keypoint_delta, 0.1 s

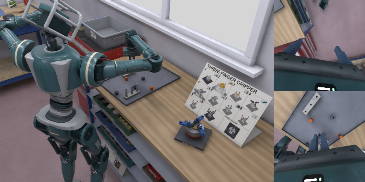R -40 861 1457, 0 100 0, 99 0 13, 11. L -552 736 1522, 0 100 0, -100 0 -7, 110. Base. Camera 1023, -1 60 80, 100 1 0

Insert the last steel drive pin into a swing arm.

R529496463511500500490500497 L500500500 B500500500
